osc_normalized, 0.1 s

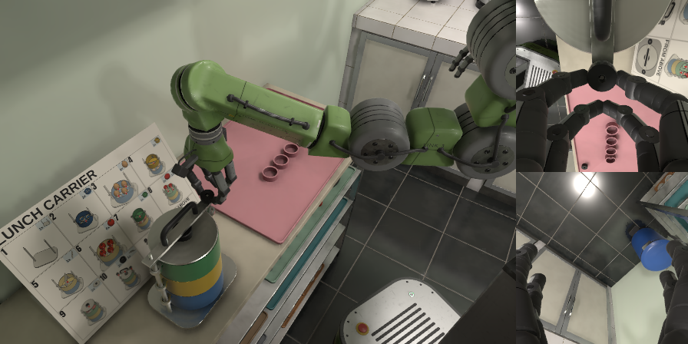R 409 -397 201, 0 0 -100, 42 91 0, 126, tips 18 -74 147, 18 74 147, -18 74 147, -18 -74 147. L 362 553 244, 0 0 -100, 92 39 0, 22, tips 18 18 146, 18 -20 146, -18 -3 146, -18 6 146. Base. Camera -148 760 859, 59 -37 -72, -53 -85 0

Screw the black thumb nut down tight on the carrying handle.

[0.000, 0.000, 0.000, 0.000, 0.000, 0.000, -1.00, 0.000, 0.000, 0.000, 0.000, 0.000, 0.000, 0.000, 0.000, 0.000, 0.000, 0.000, 0.000, -0.010, 0.000, -0.001, 0.000, 0.000, -0.111, 0.89, 0.000, -0.006, 0.000, 0.000, 0.000, 0.000, 0.000, 0.007, -0.006, 0.000, -0.006, -0.006, 0.000, 0.000, 0.000]
